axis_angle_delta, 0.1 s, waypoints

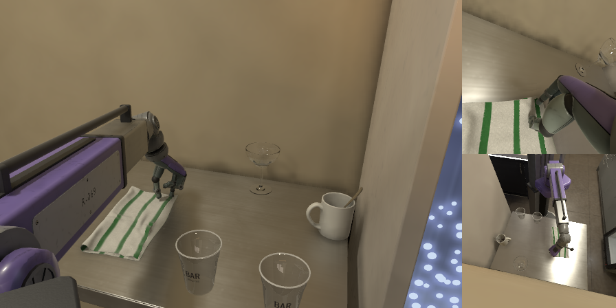R 636 -375 20, -4 23 -97, 17 -96 -24, 10, tips 15 27 122, 15 68 123, 6 36 87, -9 31 79, -18 32 70. Camera -254 -112 526, 81 -44 -38, -47 -88 2

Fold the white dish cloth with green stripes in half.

position: 0.0 0.0 2.7; rotation: 0.97 0.23 0.06 0.2; gripper: 1.1; thumb: 0.0 0.0 0.0; index: 0.0 0.1 0.0; middle: 0.0 0.0 0.0; ring: 0.0 0.0 -0.1; little: 0.0 0.0 0.1
